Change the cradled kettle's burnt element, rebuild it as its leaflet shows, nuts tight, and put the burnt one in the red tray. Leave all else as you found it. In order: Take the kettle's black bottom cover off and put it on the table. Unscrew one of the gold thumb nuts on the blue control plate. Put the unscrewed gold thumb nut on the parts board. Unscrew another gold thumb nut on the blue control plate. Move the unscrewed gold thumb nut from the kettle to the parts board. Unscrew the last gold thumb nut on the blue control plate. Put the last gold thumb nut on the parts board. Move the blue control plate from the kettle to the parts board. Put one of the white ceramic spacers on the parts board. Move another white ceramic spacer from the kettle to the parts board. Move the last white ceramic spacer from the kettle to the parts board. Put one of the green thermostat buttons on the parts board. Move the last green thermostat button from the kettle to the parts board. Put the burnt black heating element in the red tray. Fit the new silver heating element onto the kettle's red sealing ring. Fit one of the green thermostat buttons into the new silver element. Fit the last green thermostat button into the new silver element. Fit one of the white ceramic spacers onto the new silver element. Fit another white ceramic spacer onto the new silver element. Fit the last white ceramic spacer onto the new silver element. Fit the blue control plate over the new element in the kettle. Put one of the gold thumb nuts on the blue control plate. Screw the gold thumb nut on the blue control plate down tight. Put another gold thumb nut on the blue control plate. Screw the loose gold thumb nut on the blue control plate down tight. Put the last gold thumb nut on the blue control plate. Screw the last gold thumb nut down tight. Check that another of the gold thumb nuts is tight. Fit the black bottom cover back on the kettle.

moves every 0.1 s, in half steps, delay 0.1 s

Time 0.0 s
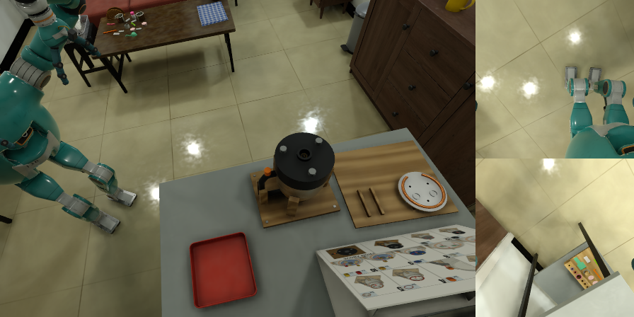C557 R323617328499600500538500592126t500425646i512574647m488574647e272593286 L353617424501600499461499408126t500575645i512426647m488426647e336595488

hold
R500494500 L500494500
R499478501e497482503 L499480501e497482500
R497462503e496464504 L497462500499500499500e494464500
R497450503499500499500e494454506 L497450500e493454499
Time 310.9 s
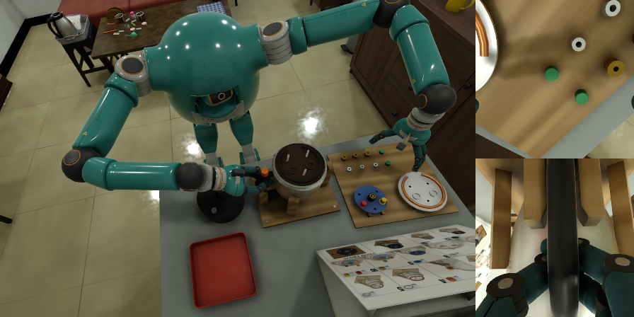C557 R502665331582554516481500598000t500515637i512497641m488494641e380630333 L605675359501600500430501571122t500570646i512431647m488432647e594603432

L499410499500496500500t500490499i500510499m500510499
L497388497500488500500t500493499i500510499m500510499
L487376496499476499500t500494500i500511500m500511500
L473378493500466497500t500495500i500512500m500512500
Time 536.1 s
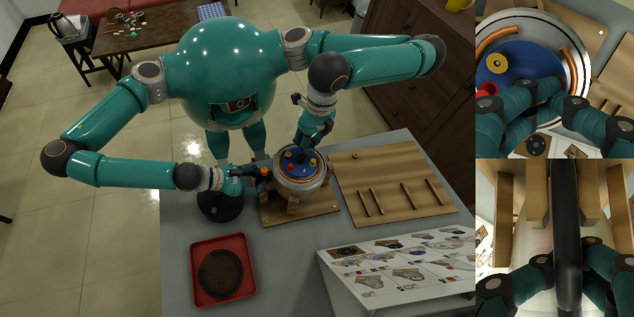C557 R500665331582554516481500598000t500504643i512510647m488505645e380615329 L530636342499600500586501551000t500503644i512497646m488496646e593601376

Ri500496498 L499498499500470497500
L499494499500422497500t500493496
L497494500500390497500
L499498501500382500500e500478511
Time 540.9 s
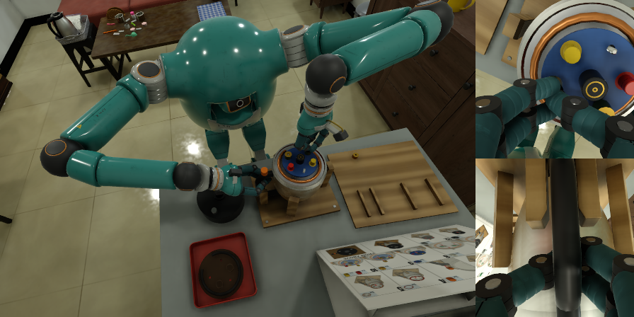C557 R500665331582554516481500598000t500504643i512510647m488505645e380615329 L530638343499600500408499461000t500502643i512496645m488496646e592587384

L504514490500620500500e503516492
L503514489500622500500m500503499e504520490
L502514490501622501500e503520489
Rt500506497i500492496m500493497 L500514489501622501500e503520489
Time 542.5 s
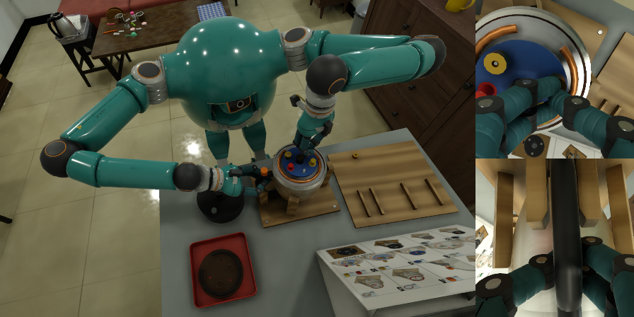C557 R500665331582554516481500598000t500504643i512510647m488505645e380615329 L530637342501600500586499551000t500503644i512497646m488496646e593601376

Lt500493497i500506497m500506498
Ri500496498 Lt500492496i500507497m500506497
L499500501500494500500
L499498501500456500500i500506497
L499494501500410500500i500506497
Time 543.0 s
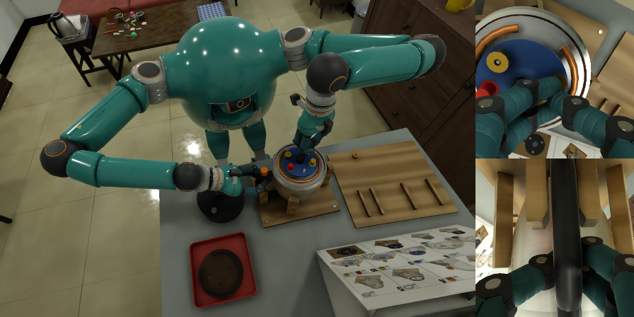C557 R500665331582554516481500598000t500504643i512510647m488505645e380615329 L530636342500600500585500552000t500503644i512497646m488497645e593601376

L500496500499386499500e501482510
L500498500499382499500
L499500501500382500500e500480511
Rm500490495 L499500501500382500500
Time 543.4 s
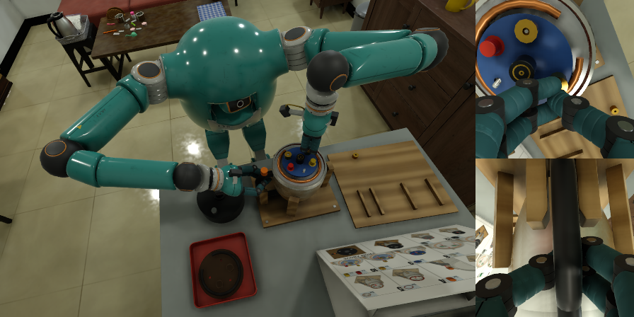C557 R500665331582554516481500598000t500504643i512510647m488505645e380615329 L530636342500600500515500599000t500503644i512497646m488497645e593596378

L500500500499380499500
L499500499499382499500e498480510
L497500500500382500500
Rt500508495 L499500501500382500500
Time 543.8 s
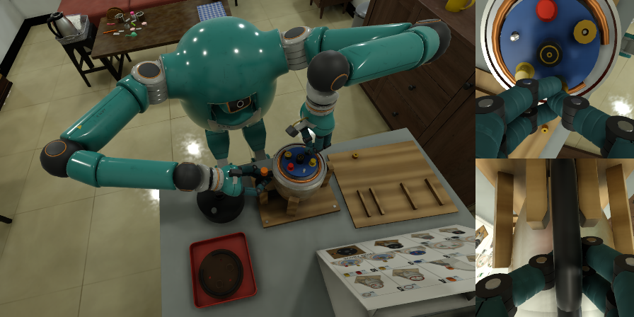C557 R500665331582554516481500598000t500504642i512510647m488505645e380615329 L530636342500600500441500581000t500503644i512497646m488497645e593594380

Ri500496499 L500500500500380500500e497484508
L499500499499382499500
L499500499499382499500e494480508
L499500501501382499500
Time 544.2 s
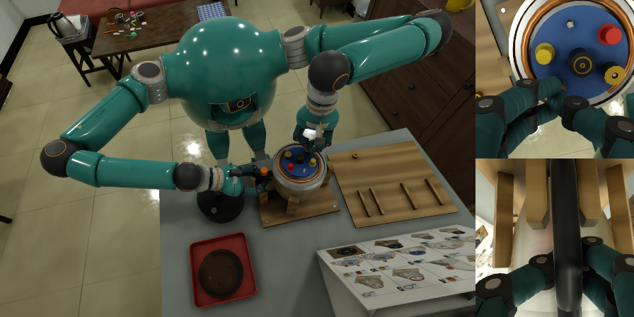C557 R500665331582554516481500598000t500504642i512510647m488505645e380615329 L530636342500600500400500494000t500503644i512497646m488497645e592589382

L499498501500382500500
L499500499499382499500e497484508
L499500499499380499500
L497500500500382500500
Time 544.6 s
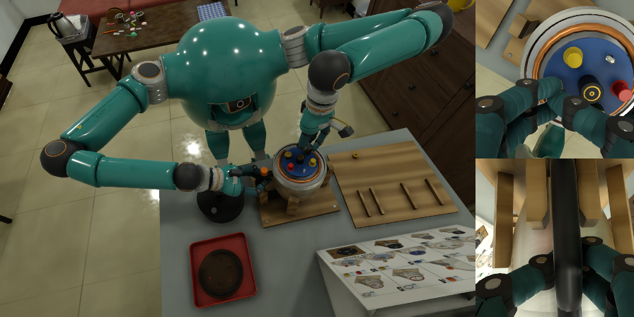C557 R500665331582554516481500598000t500504642i512510647m488505645e380615329 L530636342500600500442500419000t500503644i512497646m488497645e592586384

L499500501501382499500e497484508
L500500500500380497500
L499500499499380499500
L499500501500382500500e496484510
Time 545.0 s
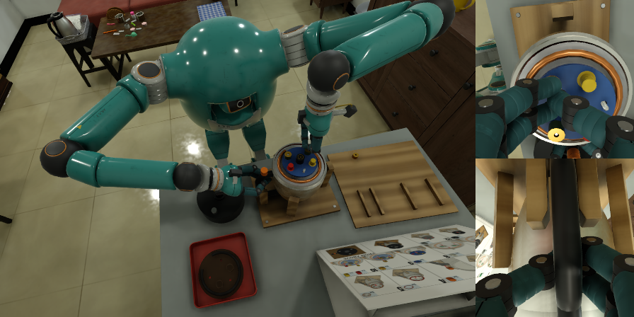C557 R500665331582554516481500598000t500504642i512510647m488505645e380615329 L530636342500600500527500404000t500503644i512497646m488497645e591583385

L499498501500382500500
L499498499499382499500
L499500499500382497500e491480508
L499502499501382499500
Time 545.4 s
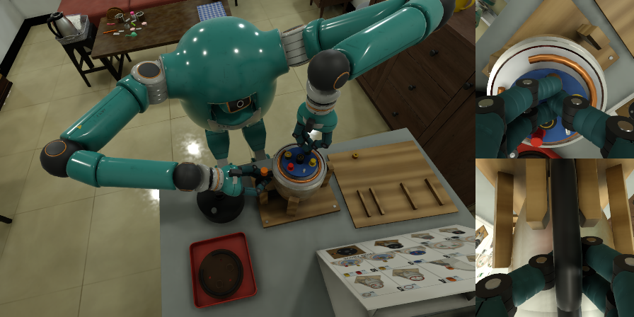C557 R500665331582554516481500598000t500504642i512510647m488505645e380615329 L530636342500600499586500450000t500503644i512497646m488497645e590580387

L499504501500394500500
L499508501500408500500
L499512499499422499500e490478510
L499514499500454500500e490476510
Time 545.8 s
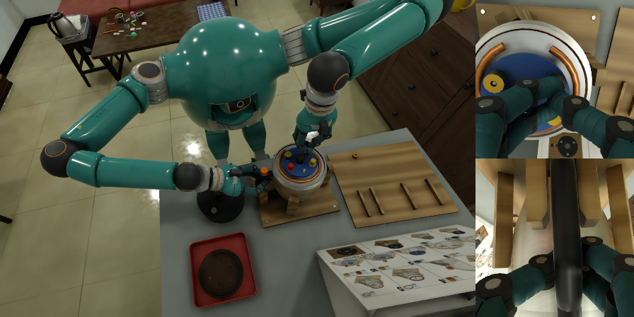C557 R500665331582554516481500598000t500504642i512510647m488505645e379615329 L530637342500600500594500534000t500503644i512497646m488497645e588576389

L499514501500496500500e496490504
L499514501500552500500e503508494
L499514501500598500500e507518490
Rt500507496i500494497m500492496 L500516500503618500500e514534483
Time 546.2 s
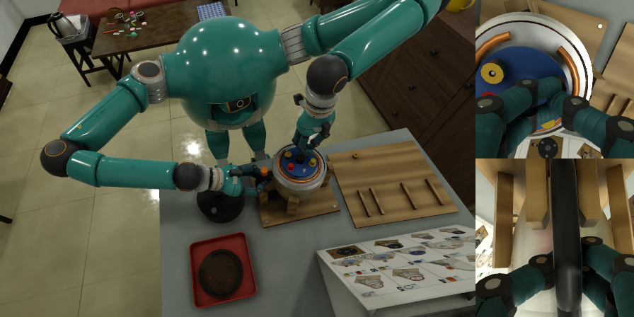C557 R500665331582554516481500598000t500504642i512510647m488505645e380615329 L530638342500600499595500531000t500502644i512497645m488497645e588575389

L501516501503622500500e516538482
L503514500501622501500e513532487
Ri500495498m500491496 L503514500500620500500e509522492
L503514500500622500500e507522490
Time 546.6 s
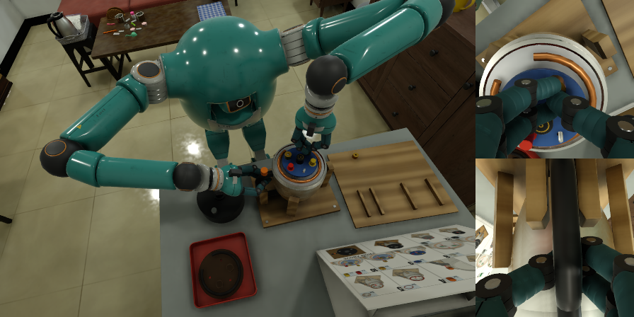C557 R500665331582554516481500598000t500504643i512510647m488505645e380615329 L530638342499600499578500438000t500502643i512496645m488497645e591581386

L504514499501622499500e507520490
L506514497501620499500e506518492
L506514497500620500500
L506514497500620500500
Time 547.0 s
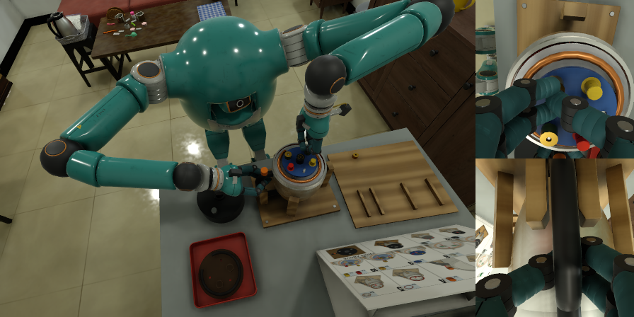C557 R500665331582554516481500598000t500504643i512510647m488505645e380615329 L529638343500600500512500401000t500501643i512496645m488496645e591583385

L506514494500622500500
L506514494500622500500e504518493
L506514494500620500500e504514496
L504514493500620500500e504512496
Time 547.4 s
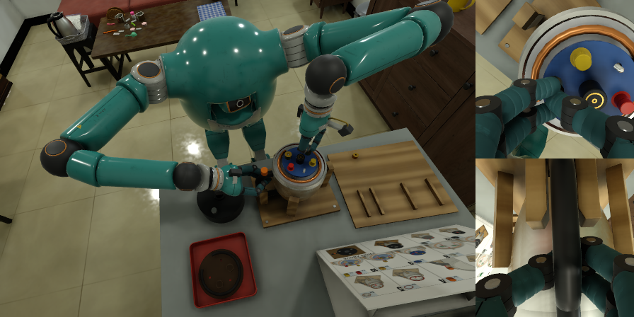C557 R500665331582554516481500598000t500504643i512510647m488505645e380615329 L530638343500600500430500428000t500501643i512496645m488496645e592587384

L503514492500622500500e503512494
Ri500496499 L504514490500620500500e504516493
L503514489501620501500e504520490
Rt500508495 L502514490501622501500e503522489
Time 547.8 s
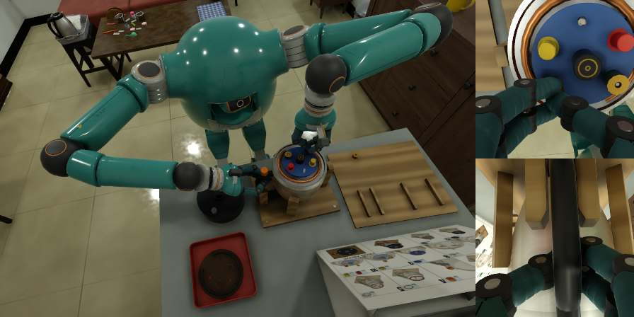C557 R500665331582554516481500598000t500504643i512510647m488505645e380615329 L530638344500600500402500520000t500502643i512497645m488497645e593590382

L500514489500622500500e503522489
Rt500507496i500494497m500492496 L499514490500622500500e502522487
L499514490500620500500e503522489
L497514491501620501500e502518490
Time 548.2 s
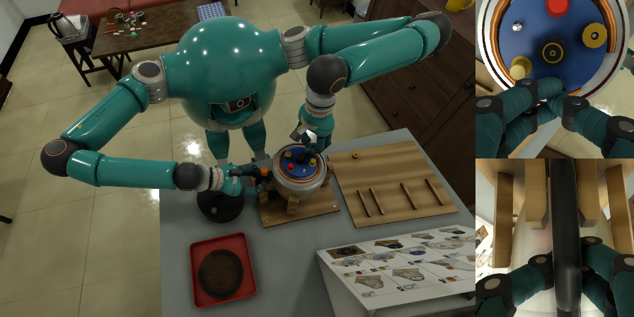C557 R500665331582555516481500598000t500504643i512510647m488505645e380615329 L531638343500600500445500583000t500502643i512498645m488497645e593592381

Rt500508496i500495498 L496514493501620501500
L496514493500622500500
L496512496500620500500
Rm500491496 L496512496501614501500e500516492
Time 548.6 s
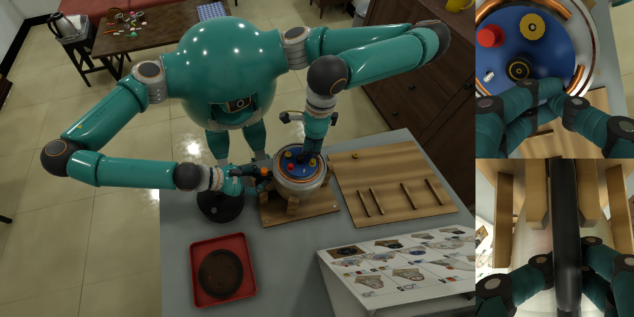C557 R500665331582554516481500598000t500504643i512510647m488505645e379615329 L531638343500600500539500592000t500503643i512498645m488497645e593597378

L497512497501606501500e502530487
L497502497500572500500e500534483
L499490499500532500500
L499486499
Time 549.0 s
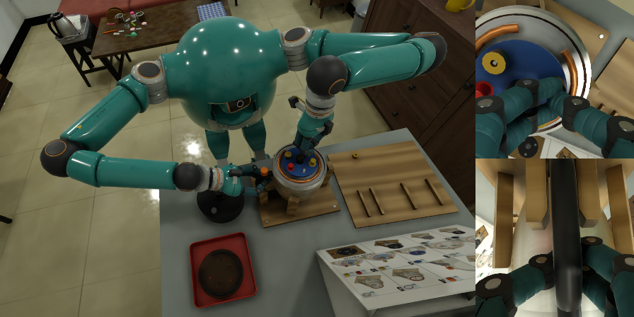C557 R500665331582554516481500598000t500504643i512510647m488505645e380615329 L530638342500600500585500553000t500503643i512498645m488497645e593601376

hold
Ri500495498
hold
Rt500508495 L499500499500496500500
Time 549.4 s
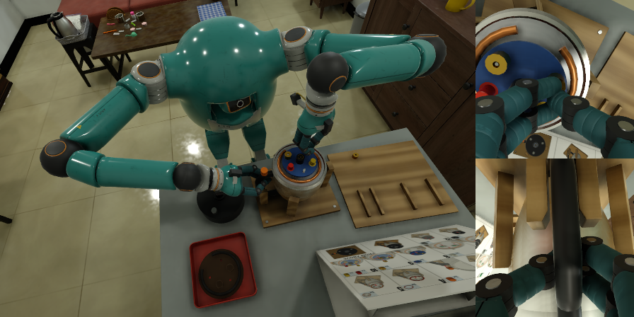C557 R500665331582554516481500598000t500504643i512510647m488505645e380615329 L530637342500600500586500550000t500502644i512497645m488497645e593601376

L499498499500460500500
L499496499500414500500
L499496499499388499500
L499498501499382499500e500478511
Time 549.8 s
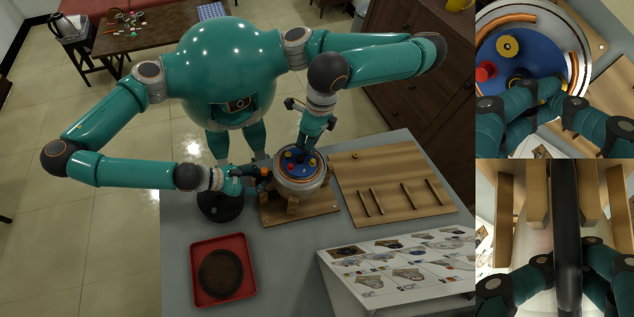C557 R500665331582554516481500598000t500504643i512510647m488505645e380615329 L530636342500600500548500588000t500502644i512497645m488497645e593599377

L499500501500382500500
L499500501500380500500
L500500500499382499500e498480510
Rm500490495 L499500499499382499500
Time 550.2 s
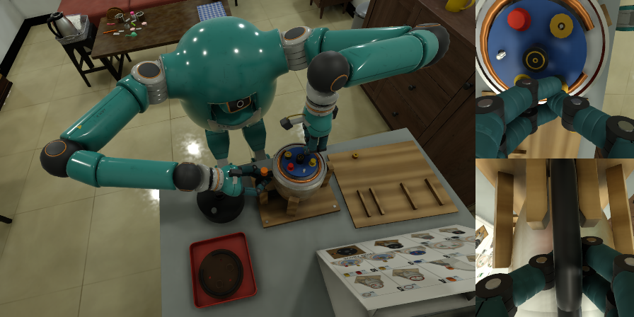C557 R500665331582554516481500598000t500504643i512510647m488505645e380615329 L530636342500600500463500593000t500502644i512497645m488497645e593595379

L499500499500380500500
L500500500500380500500e498482510
L499500501500382500500
L499500501499382499500
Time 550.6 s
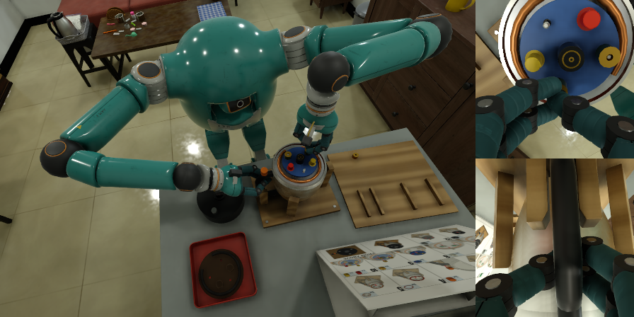C557 R500665331582554516481500598000t500504643i512510647m488505645e380615329 L530636342500600500408500539000t500502644i512497645m488497645e593592380

L499500499500382497500e496482507
L499500499501382499500
L497500500500382500500
L499500501499380499500
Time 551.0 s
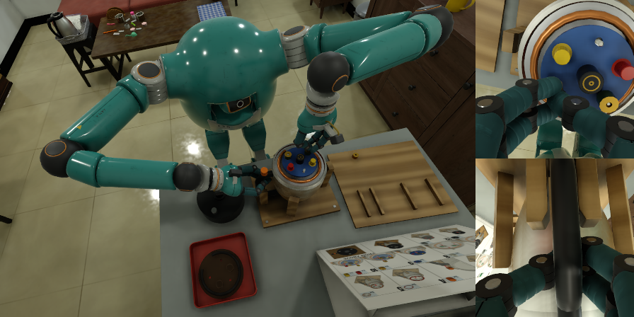C557 R500665331582554516481500598000t500504643i512510647m488505645e380615329 L530636342500600500417500444000t500502644i512497645m488497645e592588383

L499498501499380499500e497480511
L499500499500382500500
L499500499500382500500
L500500500500382497500e494482508
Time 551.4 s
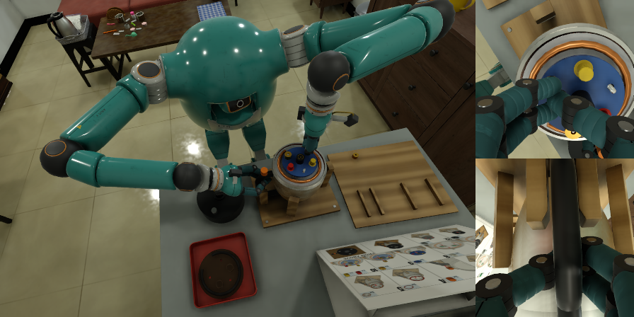C557 R500665331582554516481500598000t500504643i512510647m488505645e380615329 L530636342499600500481500402000t500502644i512497645m488497645e592585384

L499500501500382497500
L497500500500382500500
L499500499500382500500
L500498500499382499500e493480510
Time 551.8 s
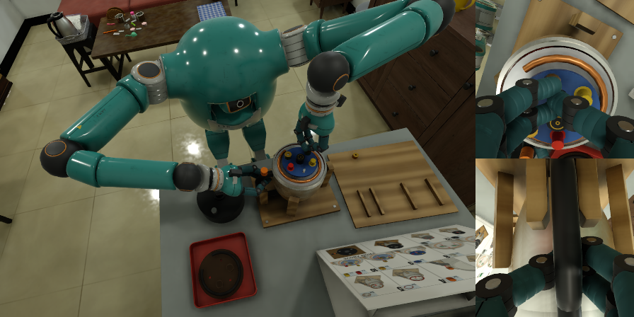C557 R500665331582554516481500598000t500504643i512510647m488505645e380615329 L530636342499600500564500423000t500502644i512497645m488497645e591582386

L499498501500380497500
L497500500500382500500
L499504499500400500500
L500506500500422500500e496488507
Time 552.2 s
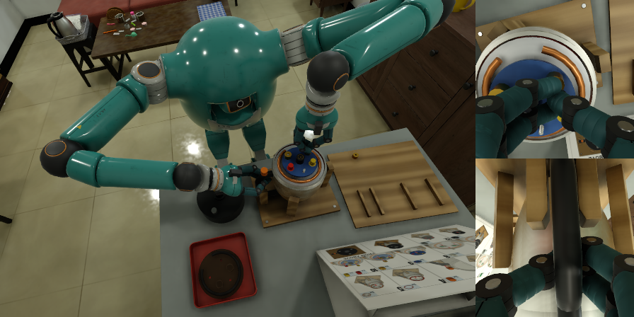C557 R500665331582554516481500598000t500504643i512510647m488505645e380615329 L530636342500600500600500507000t500502644i512497645m488497645e590579388

L499508501500434500500
L499510501501442499500e490478510
L499512499501466499500e487476510
L499512499499500499500e494488506
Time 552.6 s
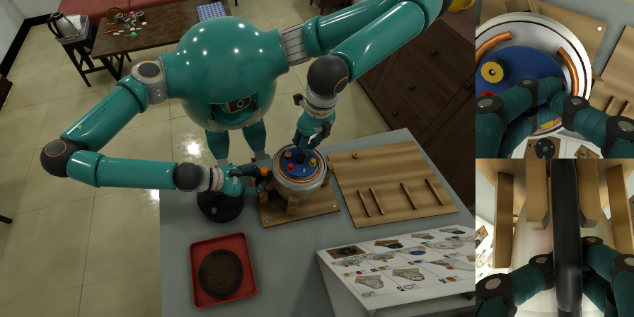C557 R500665331582554516481500598000t500504643i512510647m488505645e380615329 L530638342500600500589500545000t500502644i512498645m488497645e588574389

L500512500500552500500i500506498e504508496
L500516500501596501500e510520490
L500516500501616501500e517536483
L500516500500622500500
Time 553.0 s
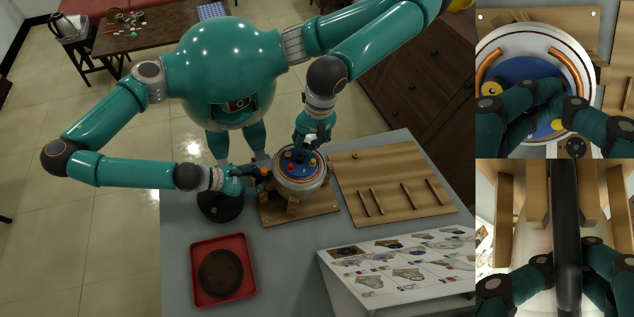C557 R500665331582554516481500598000t500504643i512510647m488505645e380615329 L530638342500600500599500489000t500502643i512498645m488497645e589577388

L503516500500622500500
L504516499500622500500
L504516499501622499500e506520492
L506516497501620499500e503516492
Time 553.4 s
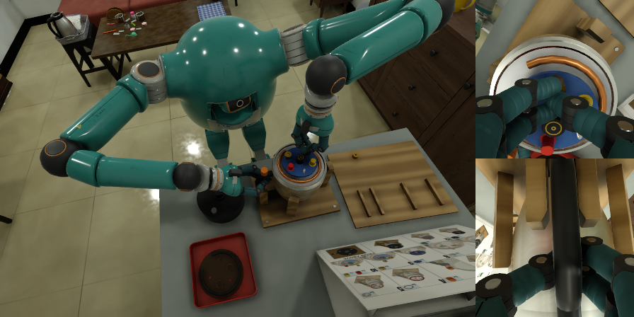C557 R500665331582554516481500598000t500504643i512510647m488505645e380615329 L529638342499600499563500422000t500502643i512497645m488497645e591581386

L504514496500620500500e506520492
L506514494500620500500e509522492
L504514496500622500500e507522490
L504514496500622500500e506520492
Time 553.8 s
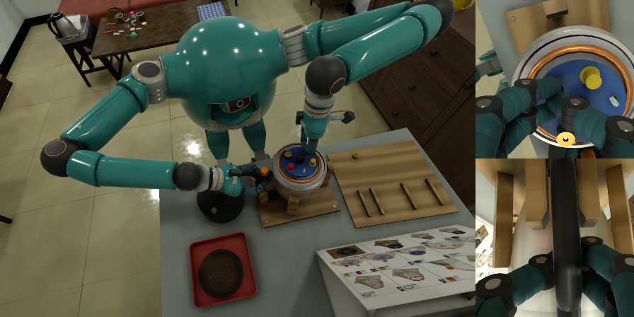C557 R500665331582554516481500598000t500504643i512510647m488505645e380615329 L529638343500600500468500405000t500501643i512497645m488496645e592585384

L506514494500622500500e506522492
L506514494500620500500t500494498i500506498m500506498e504518493
L506514492501620501500t500499500i500503500m500502500e504512496
L504514490501620501500e504512496
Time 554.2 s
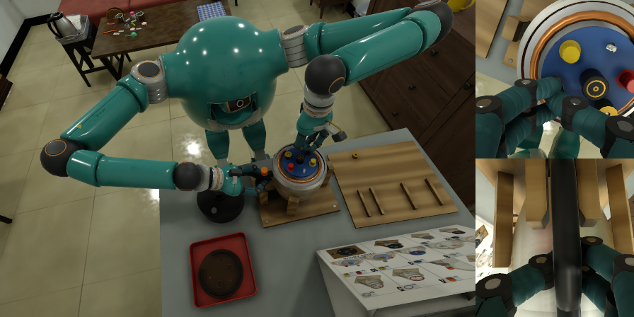C557 R500665331582554516481500598000t500504643i512510647m488505645e380615329 L530638343500600500406500465000t500502643i512497645m488497646e592587383

L504514490500620500500m500502499e503518492
L503514489499622501500t500497499m500503499e504522490
L500514489499622501500i500504499e504522490
L500514489499620501500t500495498m500504498e504522490
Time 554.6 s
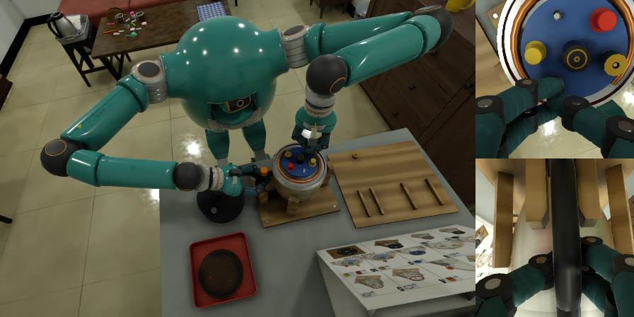C557 R500665331582555516481500598000t500504643i512510647m488505645e380615329 L530638344500600501409499541000t500502644i512498645m488497646e593590382

Rt500506497i500492496m500493497 L499514487500620500500t500494498i500505499m500504498e502522487
Rt500507496i500494498m500492497 L497514489500622500500t500493497i500505498m500505497e502522487
L496514490500622500500i500505498e502522487
Ri500495498m500491496 L496514490500622500500e502522487
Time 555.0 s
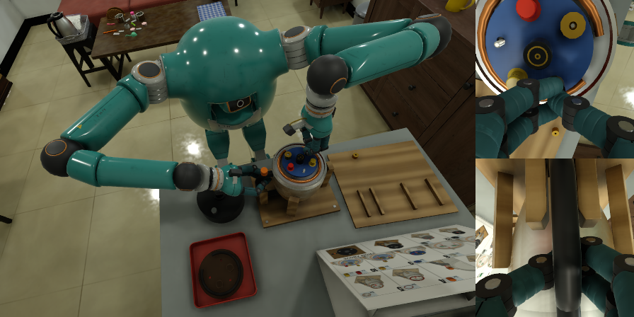C557 R500665331582555516481500598000t500504643i512510647m488505645e379615329 L531639343500600500474500597000t500503644i512498645m488498645e593593381

L496514493500622500500e503518492
L497514494501618501500t500493497m500504498
L499514496501612501500t500497500i500502500m500501500
L499514496500604500500
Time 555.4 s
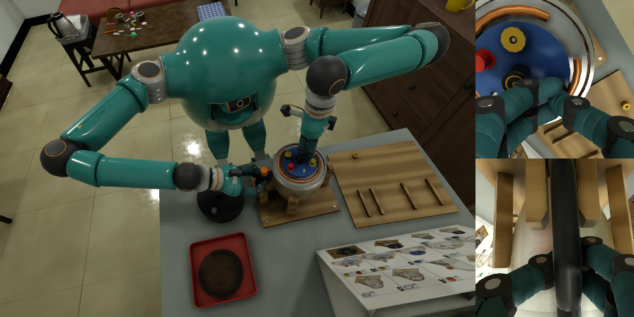C557 R500665331582554516481500598000t500504643i512510647m488505645e380615329 L530639342500600500558500582000t500503644i512498645m488498645e593596379

L500504497500574500500t500497499e500536483
L500492497500532500500
L500488497t500498499i500502499
Rt500508496 Lt500497499
